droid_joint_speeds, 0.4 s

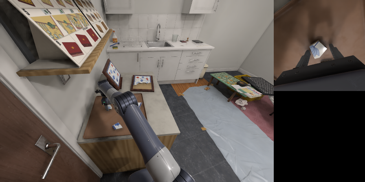R joints -30 71 29 0 80 -50, 634 330 844, 0 -1 -100, 98 -18 0, 67. Torso joints 455. Base. Camera 27 147 1492, 77 -7 -63, -10 -100 0

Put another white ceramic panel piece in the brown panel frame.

[0.00, 0.01, -0.02, 0.00, 0.00, 0.00, 0.39, 0.000, 0.000, 0.000, 0.000]
